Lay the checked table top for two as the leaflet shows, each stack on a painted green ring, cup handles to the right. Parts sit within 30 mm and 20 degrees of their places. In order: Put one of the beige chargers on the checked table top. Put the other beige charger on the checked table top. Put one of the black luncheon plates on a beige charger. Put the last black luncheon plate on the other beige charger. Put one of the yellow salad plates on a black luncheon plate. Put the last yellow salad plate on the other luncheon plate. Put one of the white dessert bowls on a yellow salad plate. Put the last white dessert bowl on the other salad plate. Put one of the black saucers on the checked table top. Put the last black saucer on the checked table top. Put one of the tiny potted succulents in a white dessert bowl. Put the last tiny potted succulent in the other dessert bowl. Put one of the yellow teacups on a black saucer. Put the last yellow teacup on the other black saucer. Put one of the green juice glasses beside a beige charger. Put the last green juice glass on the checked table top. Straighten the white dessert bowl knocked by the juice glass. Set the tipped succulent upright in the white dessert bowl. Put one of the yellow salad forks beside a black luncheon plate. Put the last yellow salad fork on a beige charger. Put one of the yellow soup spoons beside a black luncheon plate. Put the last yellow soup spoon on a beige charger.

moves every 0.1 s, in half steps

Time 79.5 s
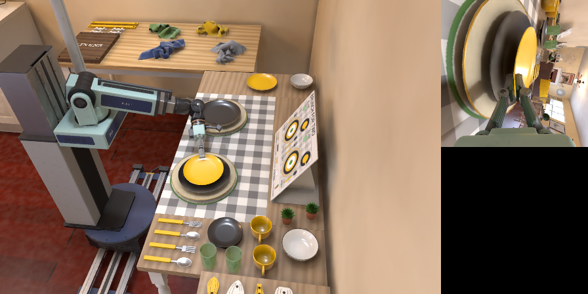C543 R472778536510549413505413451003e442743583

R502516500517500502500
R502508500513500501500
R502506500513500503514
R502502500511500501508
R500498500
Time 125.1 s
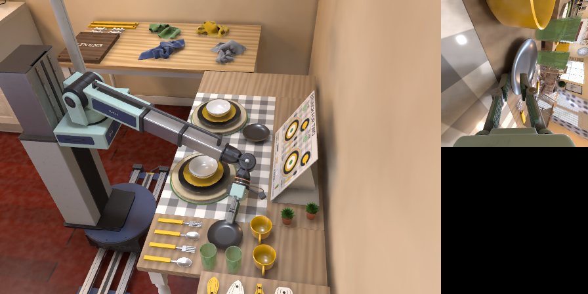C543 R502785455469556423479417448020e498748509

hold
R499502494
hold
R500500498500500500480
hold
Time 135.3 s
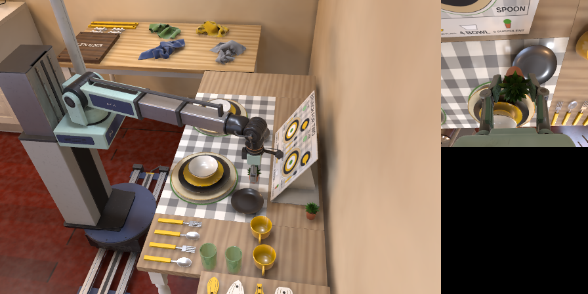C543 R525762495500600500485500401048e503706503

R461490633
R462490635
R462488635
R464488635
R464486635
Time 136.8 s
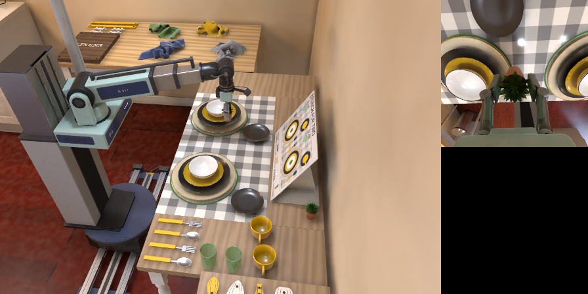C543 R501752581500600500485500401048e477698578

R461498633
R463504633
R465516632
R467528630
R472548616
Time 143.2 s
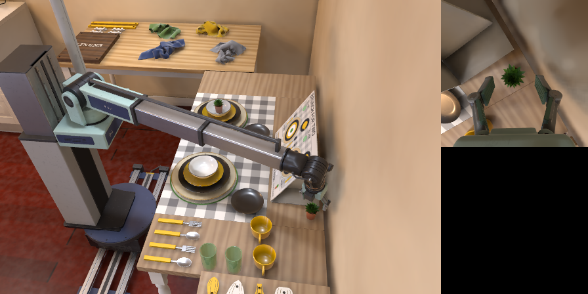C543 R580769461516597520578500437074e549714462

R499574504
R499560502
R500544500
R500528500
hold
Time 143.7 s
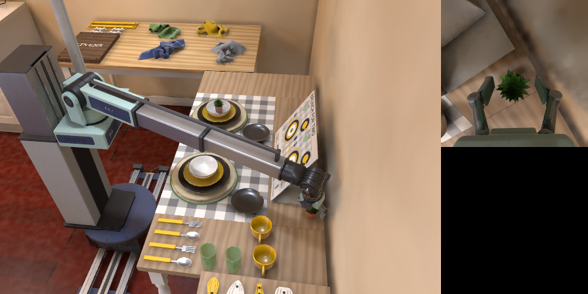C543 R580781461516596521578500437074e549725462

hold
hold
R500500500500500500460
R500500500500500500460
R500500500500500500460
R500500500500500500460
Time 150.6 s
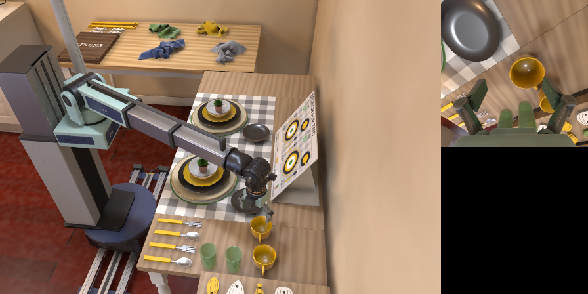C543 R526767446501600502578500437096e504710462

R543520442
R521510470
R506502490498500500500
hold
hold
R500500502
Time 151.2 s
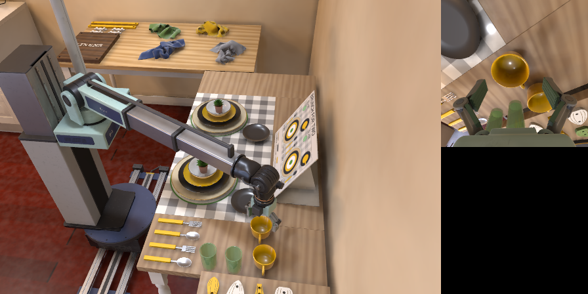C543 R530769440500600500578500437096e510712455

hold
hold
hold
R500500502
hold
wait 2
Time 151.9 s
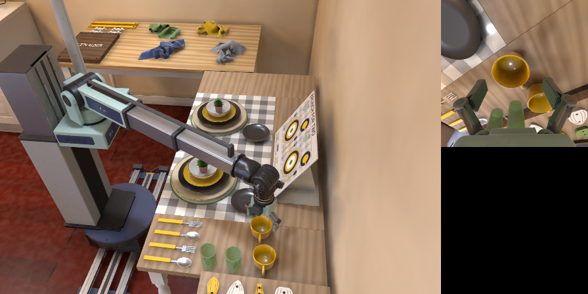C543 R531769441500600500578500437096e510712456

R498520509
R498542515
R498556515
R498558509
R499548502
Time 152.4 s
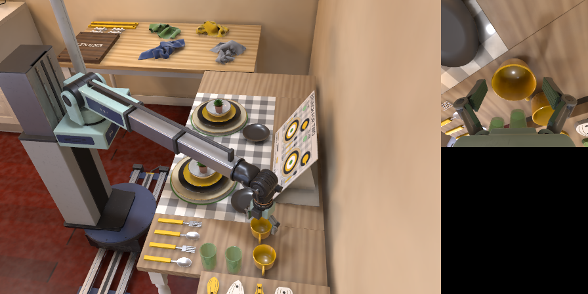C543 R530778443500600500578500437096e510719458

R500536500
R500522500
R500510500
hold
R500500500500500500460
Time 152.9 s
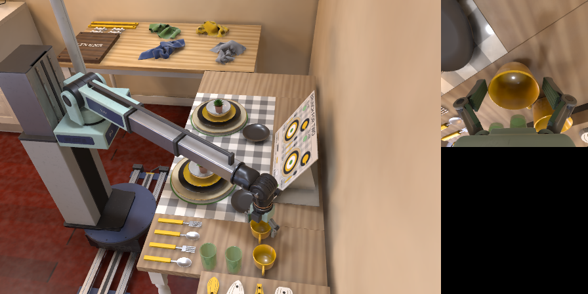C543 R530782443500600500578500437096e510723458

R500500500500500500460
R500500500500500500460
R500500500500500500460
R500502500500500500490
R500502500500500500490
R500500500500500500490
R500488500
R500472500
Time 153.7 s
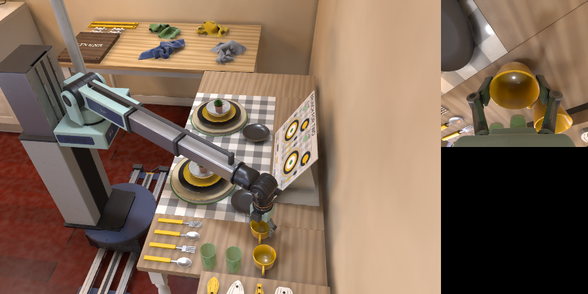C543 R530781443500600500578500437075e510723458

R500450500
R500440500
R500452500
hold
hold
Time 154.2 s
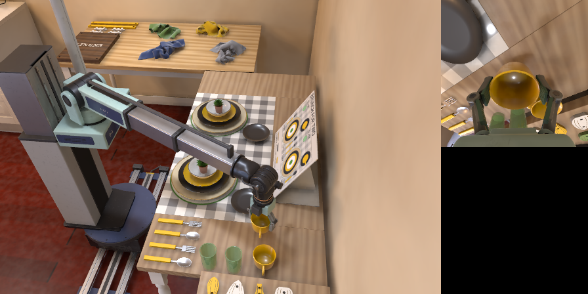C543 R530772443500600500578500437075e510715458

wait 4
R500498498
hold
hold
hold
R502492532
R503484567
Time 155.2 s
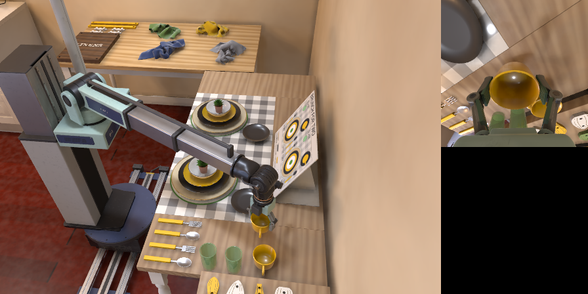C543 R530771444500600500578500437075e510714459

R505478604
R506478622
R507480632500498500500
R506484637
R506488639
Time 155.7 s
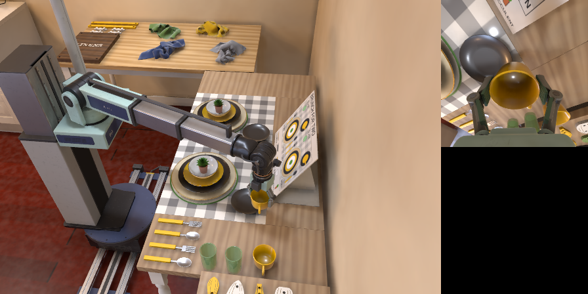C543 R531767469500600500578500438075e510711482

R508492638
R508494638
R506494639
R506496639
R506496639502498500500
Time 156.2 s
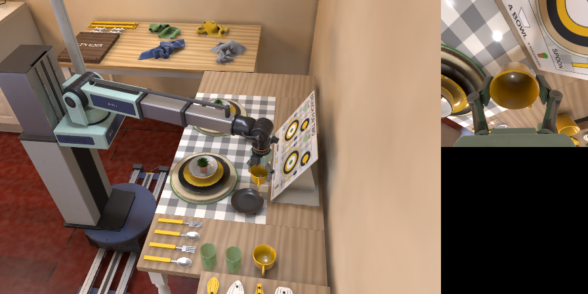C543 R533766499500600500578500438075e509710509

R508494638
R507492636
R507490636
R506490637
R506490639500498500500
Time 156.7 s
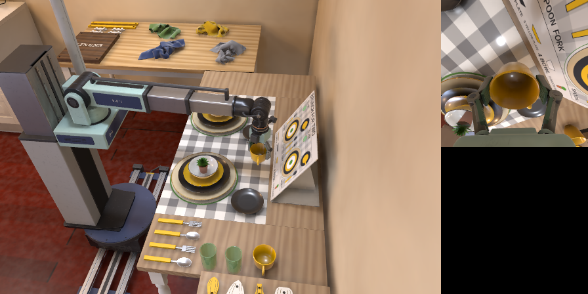C543 R534765528500600500579500439075e510708534

R506492639
R508496638
R508500638
R507508636
R507518636
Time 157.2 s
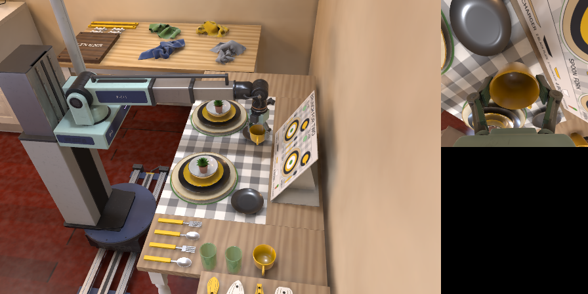C543 R535764558500600500579500439075e510708560

R506534630
R506546620502498500500
R503556592
R503556559
R502548531
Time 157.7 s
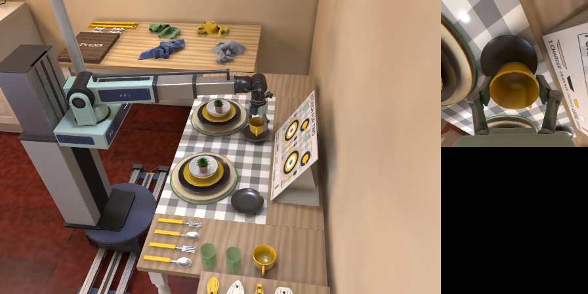C543 R536774580500600500580500440075e511717580

R501536512500500500517
R501520504
R500510500
hold
hold
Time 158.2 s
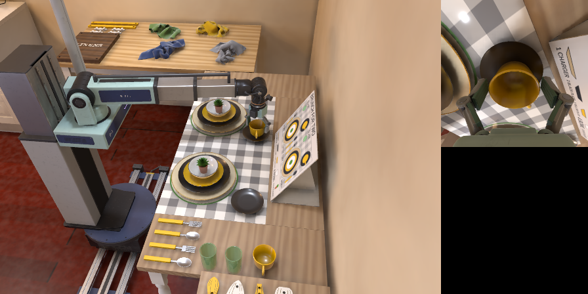C543 R536779582500600500580500440092e511721581

hold
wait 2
R500480500
R499458496500500500504
R499432482
R498418459
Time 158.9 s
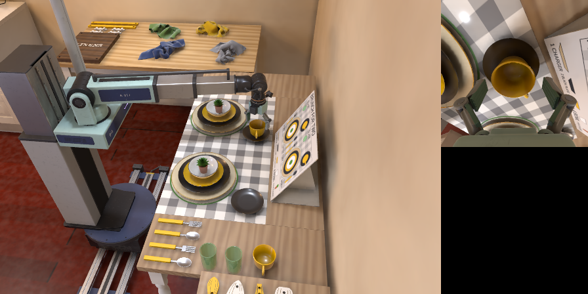C543 R536771580500600500580500440096e511716581

R497422424
R494438394
R494460371
R494476363
R493488359500502500500
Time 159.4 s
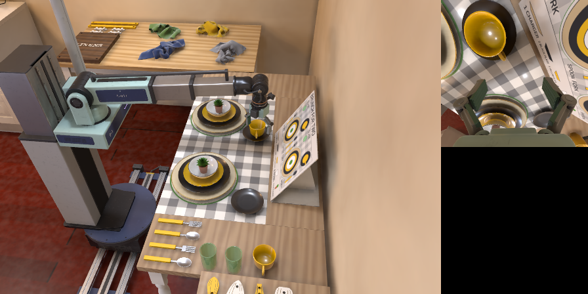C543 R535760557500600500580500440096e510705562

R493496359
R493502359
R493508359
R493512359
R493514357
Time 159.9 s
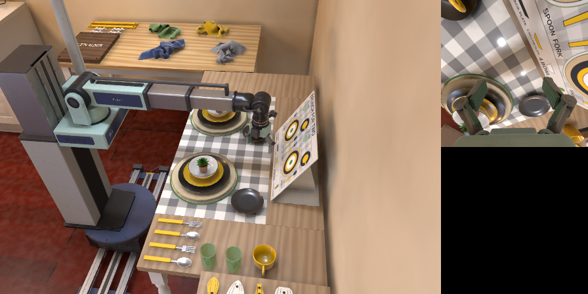C543 R534761526500600501579500439096e510705535

R493514359
R493514359498502500500
R493514359
R495514359
R495512357
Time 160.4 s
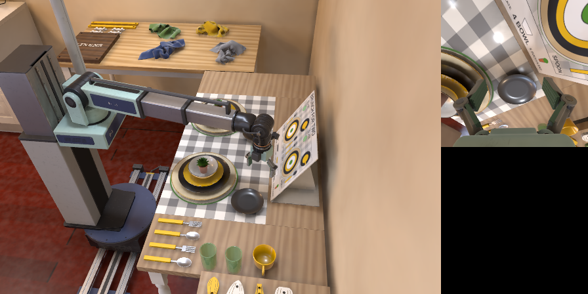C543 R533764496500600500579500438096e510708509

R493510357
R493508357
R493508359
R493508359500502500500
R493508359
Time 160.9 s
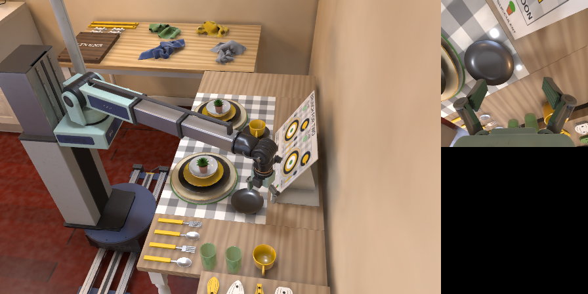C543 R532766466500600501579500438096e511710481

R493506357
R493506357
R493508357
R493508359
R493508359
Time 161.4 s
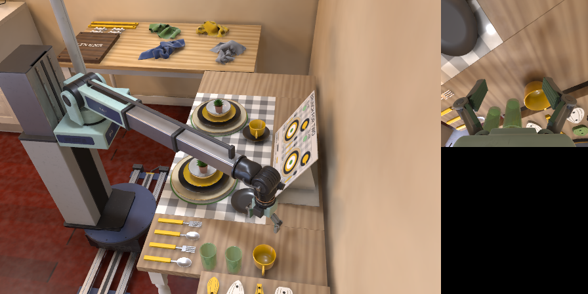C543 R531768435500600501578500438096e511711453

R494508361498502500500
R493506368
R496504386
R497502422
hold
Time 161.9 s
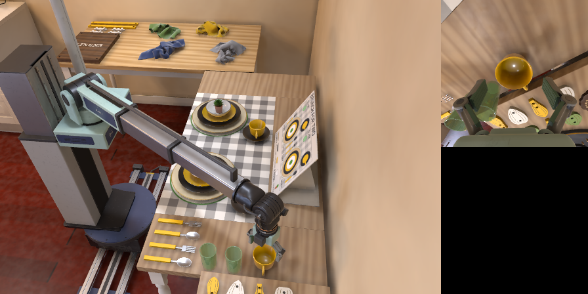C543 R530769411500600500578500437096e512712429

hold
hold
hold
R501520506
R501542512
R501558512
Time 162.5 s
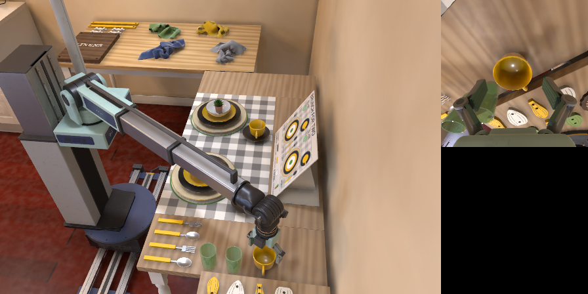C543 R530772412500600500578500437096e512715428

R500558506
R500548502
R500536500
R500522500
hold
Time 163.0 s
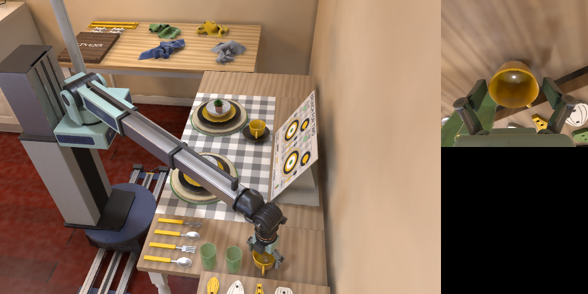C543 R530781413500600500578500437096e512723429

R500502500
R500500500500500500460
R500500500500500500460
R500500500500500500460
R500500500500500500460
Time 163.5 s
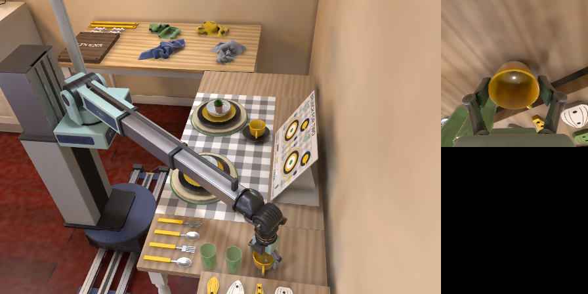C543 R530781413500600500578500437075e512723429

R500502500500500500460
R500502500500500500490
R500498500500500500490
R500488500500500500490
R500472500
R500450500
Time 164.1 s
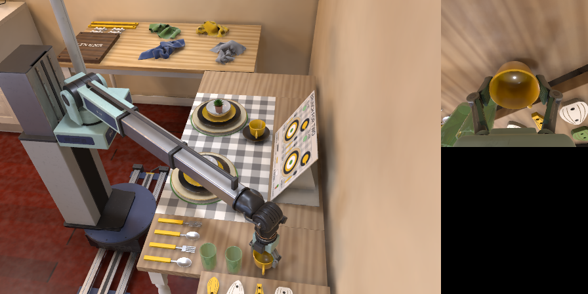C543 R530779413500600500578500437075e512722429

R500438500
R500452500
R500472500
hold
hold
hold
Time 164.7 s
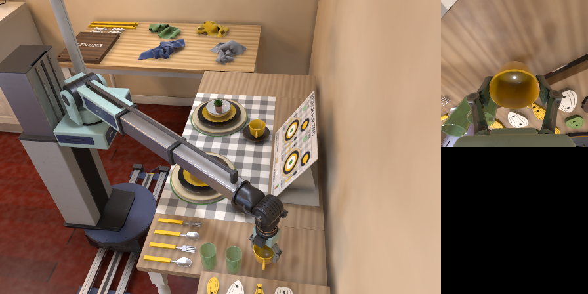C543 R530772413500600500578500437075e512715429

R494492533
R490486566
R483478603
R479476621
R477478631
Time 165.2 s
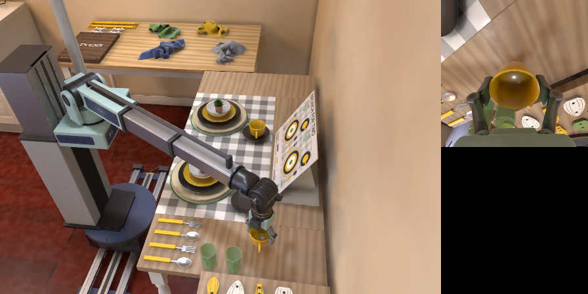C543 R527768430500600500578500437075e509712443

R478480633
R478482635
R478484635
R478492635
R476502634
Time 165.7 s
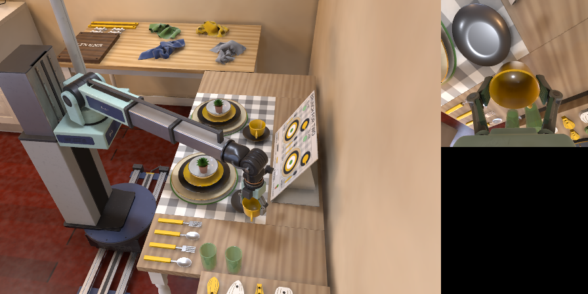C543 R523765459500600500578500437075e502709470

R479522629
R480540616
R486554584
R492558551
R496550524
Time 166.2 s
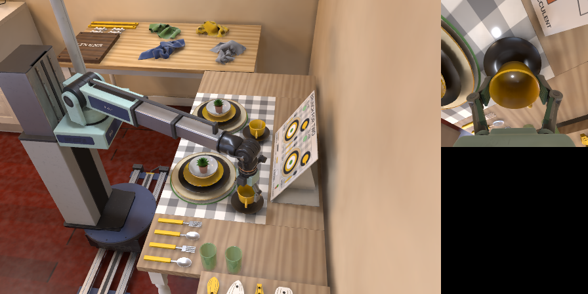C543 R519775478500600500578500437075e497716490

R498538509502500500517
R500522502
hold
hold
hold
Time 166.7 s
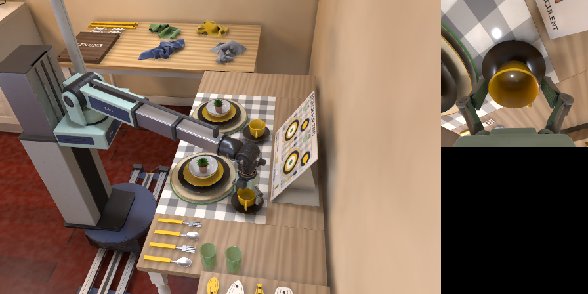C543 R519779478500600500578500437092e497721491

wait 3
R500480500
R500460498500500500490
R496432484500504500500
R491418463500506500500
R484422428500510500500
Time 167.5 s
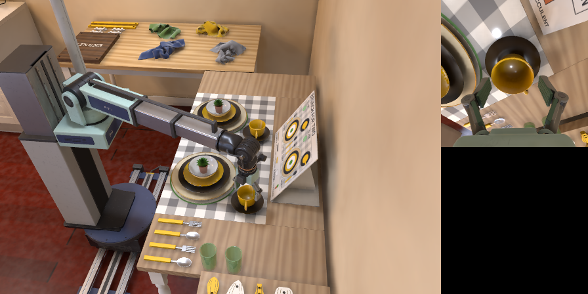C543 R518769476500600500577500436082e497713489

R478438398500512500500
R474458379500514500500
R473474369500514500500
R470482365500514500500
R470488363498514500500
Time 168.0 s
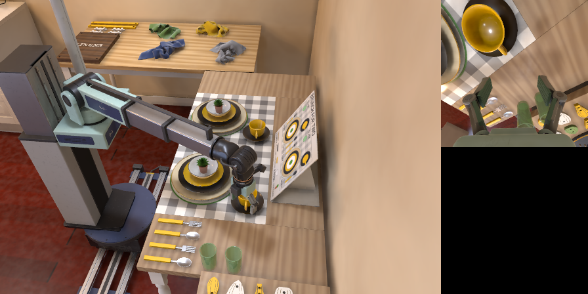C543 R513760452501600501570500429082e493704466

R470490363498514500500
R470492363498512500500
R470494363500512500500
R470498365500512500500
R473504375500514500500
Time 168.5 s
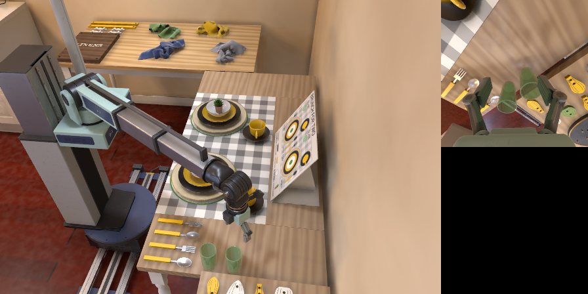C543 R507758422500600501563500422082e489703439

R477508390500512500500
R484506428
R493502463
R497500488
hold
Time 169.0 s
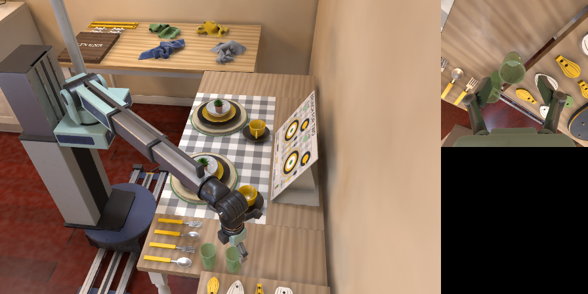C543 R504759408501600501559500419082e487704425

hold
hold
R499524504
R498546507
R498562507
R499560504
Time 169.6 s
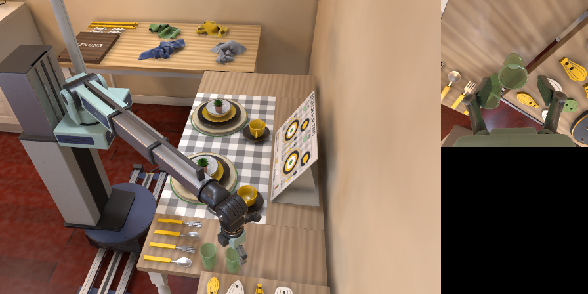C543 R504765408500600501559500419082e487709426

R499552502
R500538500
R500524500
hold
hold
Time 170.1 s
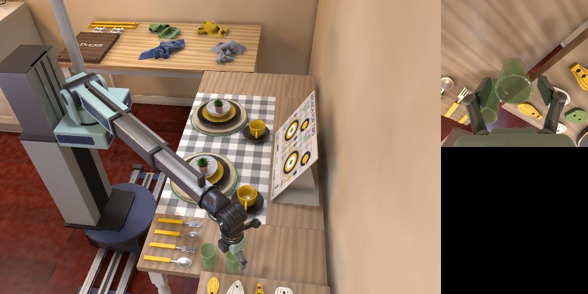C543 R504773409500600501559500419082e487716427

hold
R500500500498500500460
R500500500498500500460
R500500500500500500460
R500500500500500500460
R500500500500500500460
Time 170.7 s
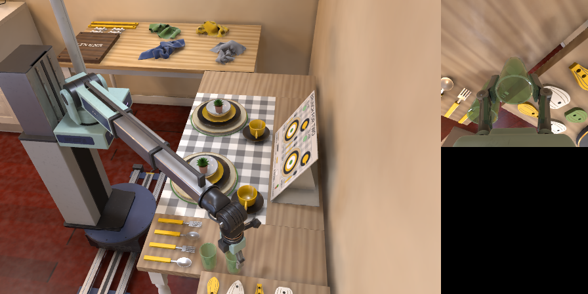C543 R504773409500600500559500419055e487716427

R500500500500500500490
R500492500500500500490
R500480500500500500490
R500460500
R500442500
R500444500
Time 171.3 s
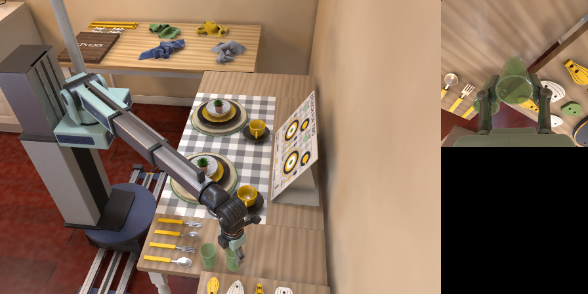C543 R504766409500600500559500419054e487711427

R500462500
hold
hold
hold
R509482529
R519466561
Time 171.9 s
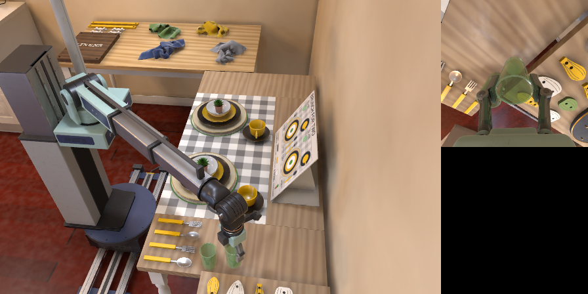C543 R504763409500600500559500419054e487706428

R528452596
R531450616
R530454628
R529460633
R526466636
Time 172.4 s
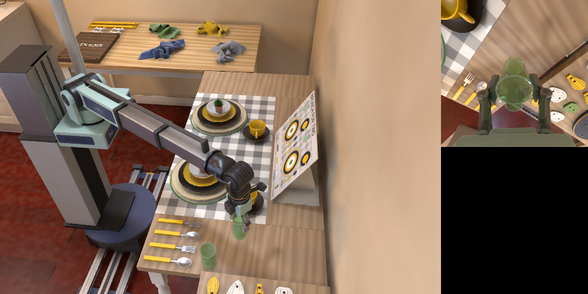C543 R510753433500600500559500419054e491698450

R526470638
R525478640
R525482640
R525486640
R525488640
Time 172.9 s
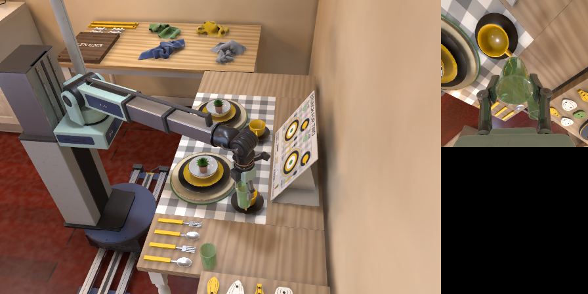C543 R515748463500600500559499419054e495694477

R523492641
R523496641
R524498643
R524500643
R524500643
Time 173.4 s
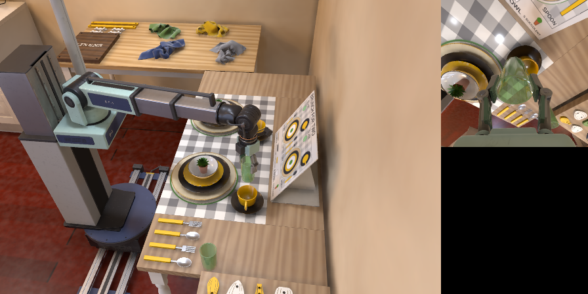C543 R520747493500600499559499419054e498693504

R523500641
R523500641
R523502641
R525500642
R525500642
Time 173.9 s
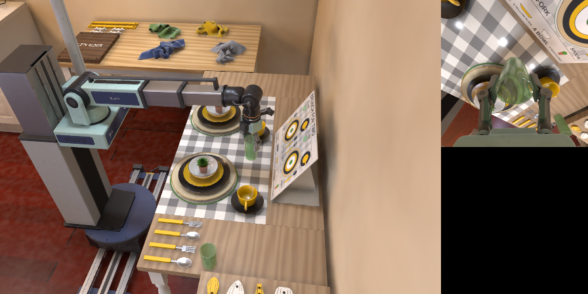C543 R525747524500600499559499419054e501694531

R525498642
R523498641
R523498641
R523496641
R524496643
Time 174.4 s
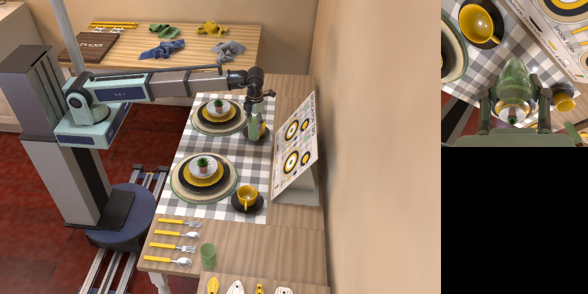C543 R530747554500600499559499419054e506694557

R524498643
R524500643
R525500640
R525502640
R525504640
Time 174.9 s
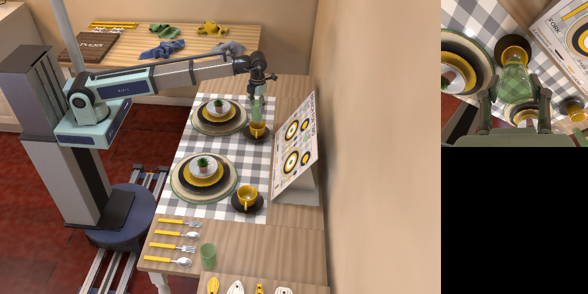C543 R535747584500600499559499419054e510693583

R523508641
R523512641
R523518641
R524522638
R524530636
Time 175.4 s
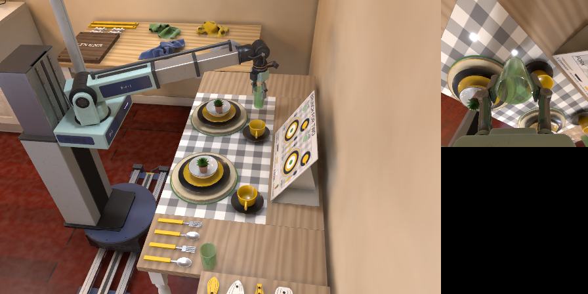C543 R540750614500600500559500419054e516696610

R523542632
R521560623
R519576607
R513580575
R507578546
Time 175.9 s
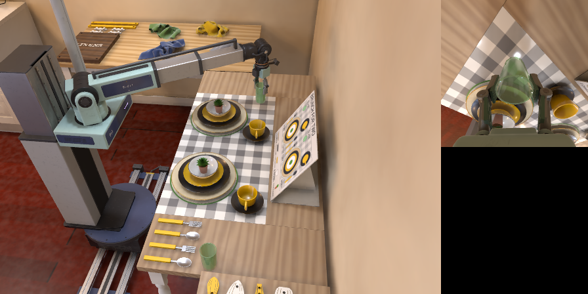C543 R544763639500600499559500419054e520707632

R503560520
R500542506502500500521
R500522502
hold
R500504500
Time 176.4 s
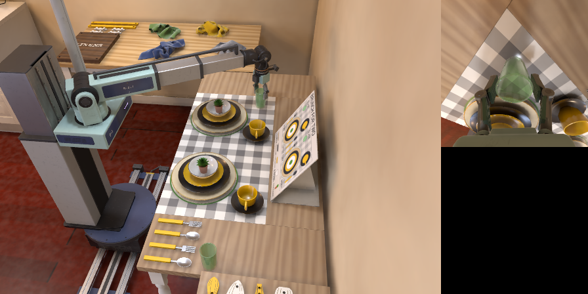C543 R545772642500600500559500419068e521715633

hold
hold
hold
hold
R500480500
R500458498500500500506
